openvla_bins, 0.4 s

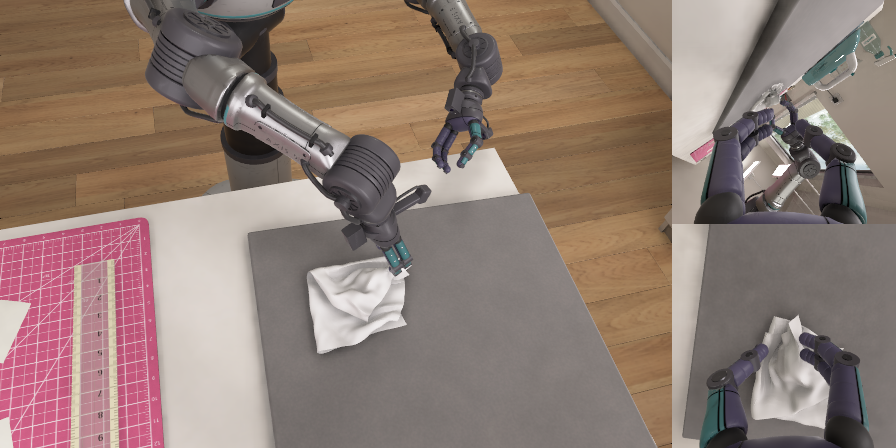R 67 38 713, 24 51 83, 52 65 -55, 25, tips 0 -19 96, 8 18 97, -8 18 96. L 163 -86 791, -29 91 -30, 64 -5 -77, 18, tips 0 15 96, 8 -14 97, -8 -14 97. Camera 1510, 3 -58 -82

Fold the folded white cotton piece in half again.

131 131 119 129 144 150 79 128 128 128 128 128 128 128 128 128 128 128 128 128 128 128 55 128 128 128 128 128 128 128 128 128
